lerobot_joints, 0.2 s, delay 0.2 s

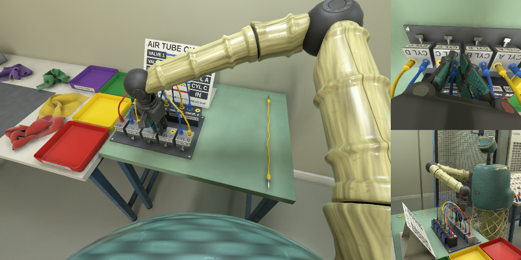R joints 107 11 72 111 92 77 -54, 600 150 916, 16 -9 -98, 48 88 0, 13. Torso joints 601. Camera 127 1 1447, 65 1 -76, 2 -100 0
{"j1.pos": 107.2, "j2.pos": 11.1, "j3.pos": 72.2, "j4.pos": 110.6, "j5.pos": 92.5, "j6.pos": 77.1, "j7.pos": -53.6, "grip.pos": 11, "t1.pos": 601.4}

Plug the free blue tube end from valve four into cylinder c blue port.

{"j1.pos": 106.3, "j2.pos": 11.1, "j3.pos": 71.5, "j4.pos": 110.5, "j5.pos": 91.9, "j6.pos": 76.4, "j7.pos": -53.7, "grip.pos": 0, "t1.pos": 600.8}
